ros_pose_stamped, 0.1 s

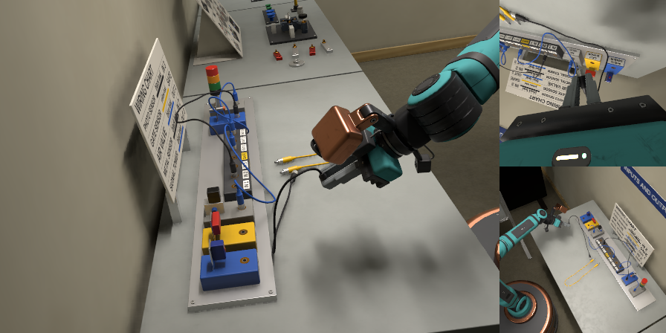R 668 20 147, 63 -50 -60, 25 86 -45, 12. Camera 1005 703 627, -24 -83 -50, -93 35 -14
pose: {position: {x: 0.6685, y: 0.0204, z: 0.1468}, orientation: {x: 0.034, y: 0.894, z: -0.265, w: 0.361}}
gripper: {position: 0.0124}

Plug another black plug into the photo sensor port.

pose: {position: {x: 0.7045, y: 0.0367, z: 0.1431}, orientation: {x: 0.080, y: 0.880, z: -0.196, w: 0.426}}
gripper: {position: 0.0000}
